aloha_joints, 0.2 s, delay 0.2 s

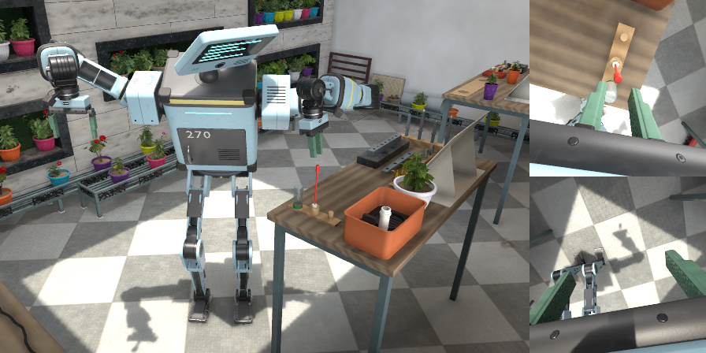R joints 15 123 30 108 124 -91 31, 418 -387 306, 0 0 -100, 0 -100 0, 110. L joints -23 101 77 130 102 -106 106, 366 381 240, 9 14 -99, 82 -57 0, 28. Torso joints 380. Base. Camera 1705 228 807, -90 -1 -44, -2 100 1
[-0.408, 1.765, 1.345, 2.274, 1.778, -1.857, 1.850, 0.25, 0.253, 2.140, 0.526, 1.883, 2.160, -1.595, 0.542, 1.00, 0.380, 0.000, 0.000, 0.000]

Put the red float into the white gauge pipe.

[-0.471, 1.720, 1.260, 2.310, 1.658, -1.765, 1.837, 0.25, 0.253, 2.139, 0.526, 1.883, 2.160, -1.595, 0.542, 1.00, 0.380, 0.000, 0.000, 0.000]
